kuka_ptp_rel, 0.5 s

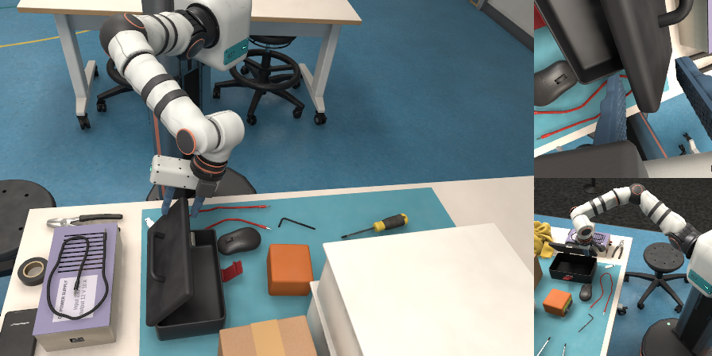R joints -22 118 78 -75 79 -141, 366 -472 926, -13 -26 -96, -70 -66 28, 49. Torso joints 680. Camera 725 -859 1585, -32 62 -72, 82 56 12

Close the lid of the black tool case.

PTP_REL {A1 -22.51, A2 18.58, A3 -1.08, A4 9.50, A5 -12.94, A6 8.68}
GRIP(71.1)
